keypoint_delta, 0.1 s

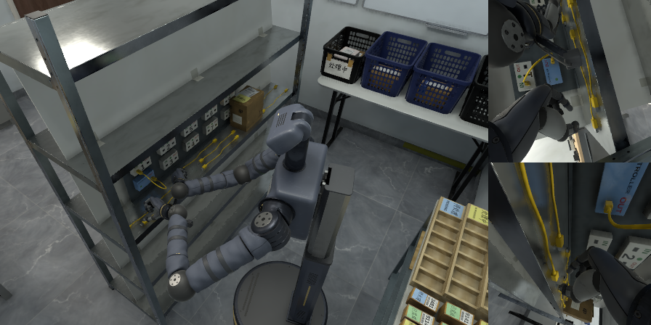R -260 1227 1132, 48 57 67, -81 0 58, 12, tips 15 28 125, 15 66 126, 6 43 74, -10 40 66, -21 39 60. L -406 1185 881, -81 57 -11, 13 0 -99, 13, tips 15 -27 124, 15 -66 126, 7 -44 74, -10 -40 66, -21 -39 60. Base. Camera 1266, 1 70 71, 100 -1 0

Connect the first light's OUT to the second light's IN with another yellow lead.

R500518502498500502505500498t500500500i500500500m500500500r500500500l500500500 L500500500499500505500500496t500500500i500500500m500500500r500500500l500500499 B500500500
